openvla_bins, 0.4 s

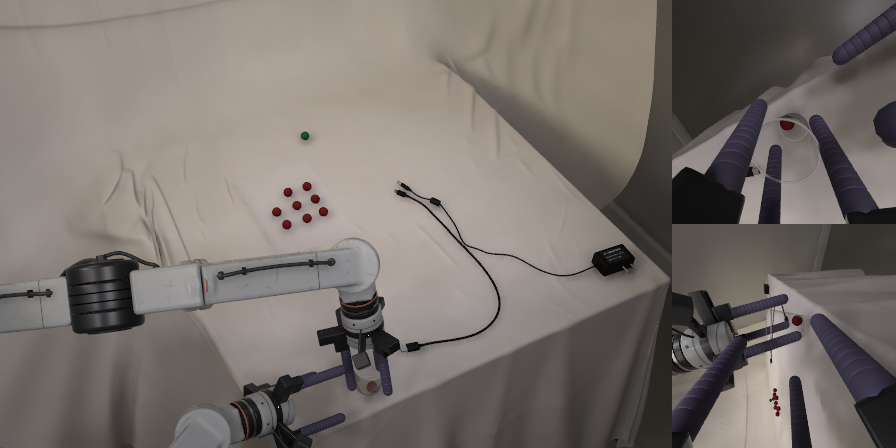R -10 278 1603, 79 -18 58, 29 95 -10, 87. L 64 271 1651, 15 84 52, -98 21 -6, 59. Camera 1390, 4 -71 -70

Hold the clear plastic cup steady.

128 128 128 128 128 128 191 124 134 132 128 128 128 125
